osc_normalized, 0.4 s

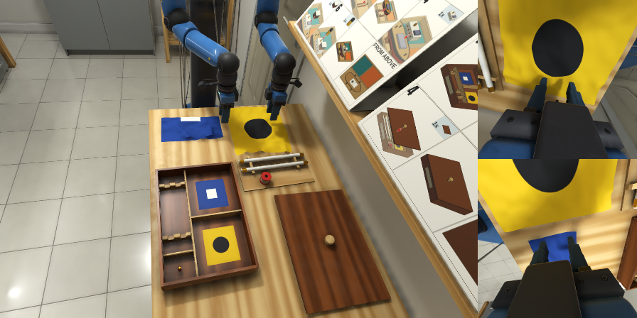R 492 -31 870, 11 -1 -99, 99 -4 11, 41. L 500 173 870, 11 -1 -99, -99 5 -11, 41. Base. Camera 1244 -258 1619, -56 25 -79, 24 96 13

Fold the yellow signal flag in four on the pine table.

[0.116, 0.276, 0.003, 0.003, 0.150, -0.003, 0.13, 0.116, 0.285, 0.005, -0.001, 0.158, 0.001, 0.13, 0.000, 0.000, 0.000]
